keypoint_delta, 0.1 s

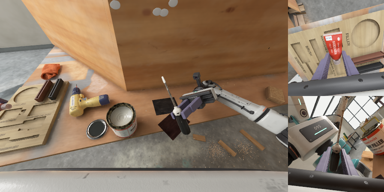R 122 298 156, -73 -20 -66, -53 77 35, 32. L -648 362 231, 20 98 9, -12 -7 99, 39. Base. Head 0 51. Camera 1364, 0 78 62, 100 0 0

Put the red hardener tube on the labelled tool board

R500500500483524512516476490 L487517513508502486514495496 B500500500
